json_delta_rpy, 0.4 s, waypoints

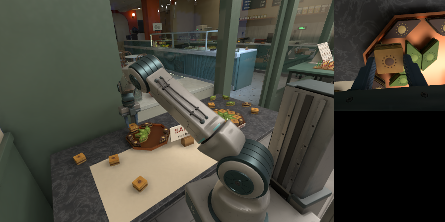R 281 -603 947, 0 0 -100, -96 -28 0, 44. Base. Camera 330 231 1415, -27 -86 -44, -94 33 -6

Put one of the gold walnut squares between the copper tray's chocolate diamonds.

{"arm": {"position": {"x": -8.7, "y": -2.4, "z": -10.2}, "rotation": {"roll": -0.1, "pitch": 0.3, "yaw": -0.3}, "grip": 0.36}}
